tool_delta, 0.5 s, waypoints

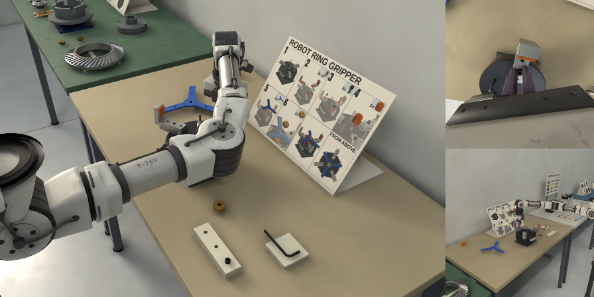R 11 670 1011, 0 100 1, 85 0 -53, 12. Base. Camera 796, 0 61 80, 100 -1 0

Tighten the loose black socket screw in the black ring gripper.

R500501501500500640488 B500500500
